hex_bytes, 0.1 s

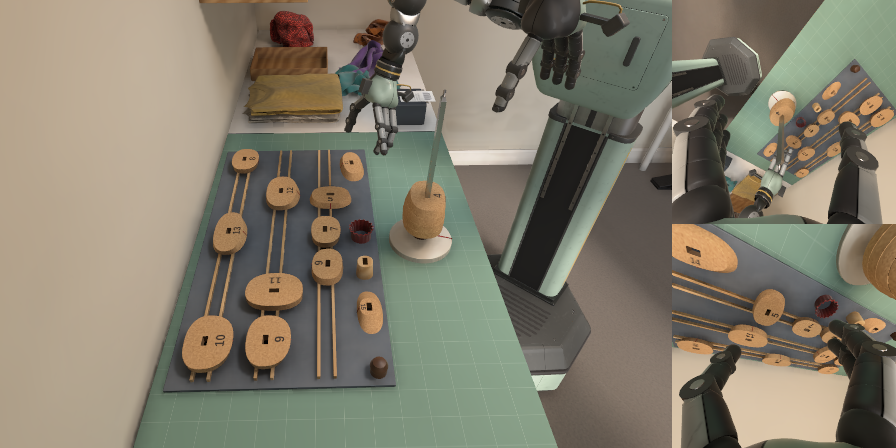R 64 571 946, -32 92 -23, 53 -3 -85, 102, tips 0 -61 145, 23 58 147, 0 59 147, -23 103 129. L 304 317 671, 0 100 1, -79 0 -61, 126, tips 0 76 145, 23 -74 147, 0 -74 147, -23 -74 147. Base. Camera 1575, 0 67 74, 100 0 0

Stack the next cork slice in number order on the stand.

7EE7DC89185F7BE8C12FC800800800800800800800800800800800800800800800800800800000800800800800800800800800800800800800800800800
